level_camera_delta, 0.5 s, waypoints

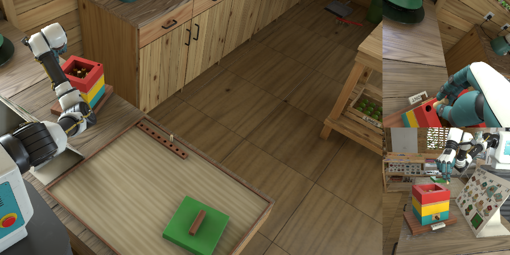R -455 1029 1301, 0 100 0, -33 -1 95, 2, tips 15 37 125, 24 55 125, 6 53 125, -10 43 56, -22 42 51. Base. Camera 1288, 7 72 69, 100 -10 0

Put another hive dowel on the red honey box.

R502526501500500500498t498510497i498496499m499493497r500500500l500500500 B500500500
